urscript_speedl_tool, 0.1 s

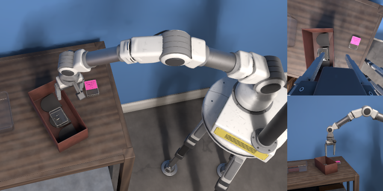R -142 1360 735, -6 99 11, 89 0 45, 70. Camera 1485, 8 88 48, 100 -9 0

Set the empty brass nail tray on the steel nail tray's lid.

speedl(in_tool([0.097, 0.198, 0.064, -0.04, 0.07, 0.36]), a=5)
rq_move(31)
